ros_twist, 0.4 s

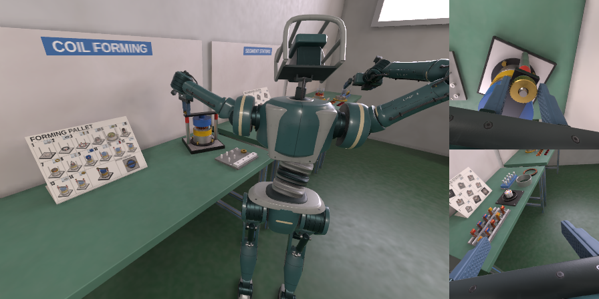R 403 -321 444, 89 0 -47, 1 -100 0, 110. L 369 618 243, 0 -1 -100, 67 75 -1, 43. Base. Camera -817 103 599, 88 20 -43, 23 -97 2

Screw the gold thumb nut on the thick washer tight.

right_twist: {linear: {x: 0.000, y: 0.000, z: 0.000}, angular: {x: 0.00, y: 0.00, z: 0.00}}
right_gripper: {position: 0.110}
left_twist: {linear: {x: 0.000, y: 0.000, z: 0.000}, angular: {x: 0.00, y: 0.00, z: 0.01}}
left_gripper: {position: 0.022}
cmd_vel: {linear: {x: 0.000, y: 0.000}, angular: {z: 0.000}}
